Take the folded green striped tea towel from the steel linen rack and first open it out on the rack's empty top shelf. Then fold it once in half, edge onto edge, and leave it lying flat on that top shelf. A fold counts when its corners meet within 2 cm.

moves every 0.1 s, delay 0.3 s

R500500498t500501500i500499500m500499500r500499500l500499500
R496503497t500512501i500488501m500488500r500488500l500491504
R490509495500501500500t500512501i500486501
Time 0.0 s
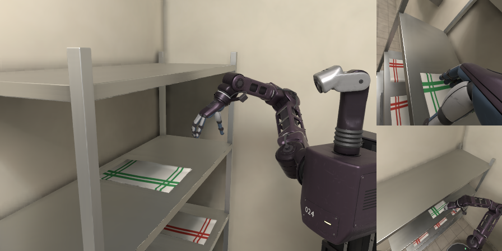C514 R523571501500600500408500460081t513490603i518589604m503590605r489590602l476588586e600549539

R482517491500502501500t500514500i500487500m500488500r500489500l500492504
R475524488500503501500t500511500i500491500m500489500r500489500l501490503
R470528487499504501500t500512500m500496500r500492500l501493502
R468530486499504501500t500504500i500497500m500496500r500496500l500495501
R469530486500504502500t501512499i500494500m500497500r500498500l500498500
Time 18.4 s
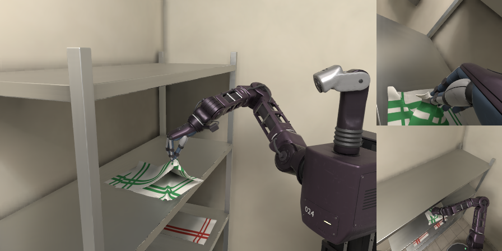C514 R494583478480598496405479477000t513537605i518545606m503540606r490538602l477540592e571541534

R523468480493498507500
R523469480493498507500
R522469479493498507500
R522469479493498507500
R522469480493498506500
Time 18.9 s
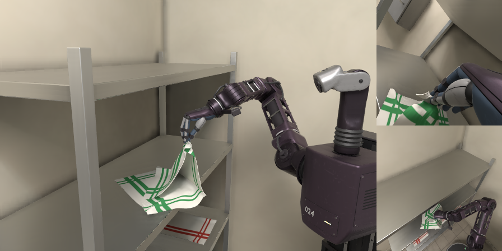C514 R505566468465593486409463479000t513537605i518546607m503540606r490538602l477540592e582537533

R521471481493498506500e505501501
R517476484494498505500e501502502
R512483488496498504500e503500500
R506491493
R502497496
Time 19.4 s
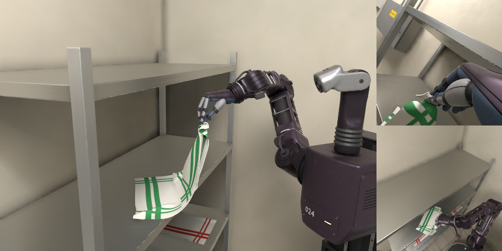C514 R517549457455585474416450482000t513537605i518545606m503540606r490538602l477540592e589535531

hold
hold
hold
hold
R500499498
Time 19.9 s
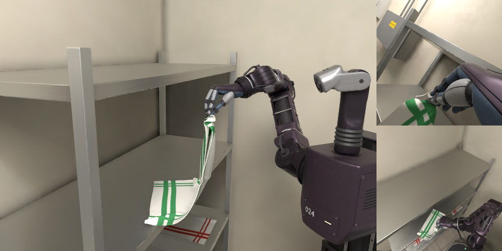C514 R520544454452583470418446482000t513537605i518545606m503540606r490538602l477540592e590534531

R500496498e499497501
R500490499e499492501
R500485499e500486502
R500480498e500481501
R500476498e500479500
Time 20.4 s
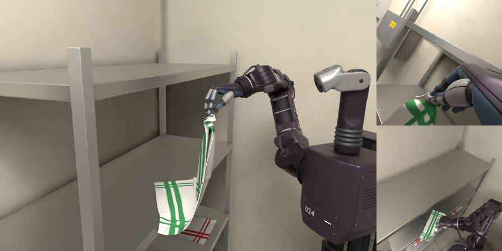C514 R520543454452583470418446482000t513537605i518545606m503540606r490538602l477540592e590534531

R500474498e500479500
R500476498e500480501
R499479498e499481501
R499481499e499482501
R500480499e500482501
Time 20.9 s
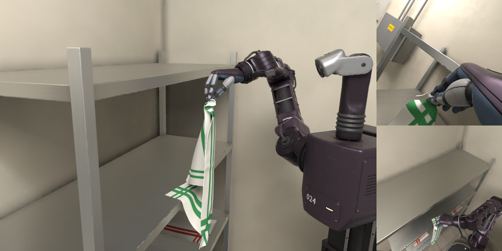C514 R520532454452583470418446482000t513537605i518545606m503540606r490538602l477540592e590523531

R500481498e500481501
R500480498e500481501
R500480498e500481501
R500480498e500481501
R500481498e499481502
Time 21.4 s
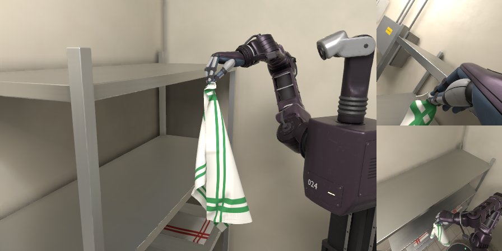C514 R520521454452583470418446482000t513537605i518545606m503540606r490538602l477540592e590513531

R500479498e499481501
R500480498e500481501
R500481498e500482501
R500481499e500482502
R500479499e499481502
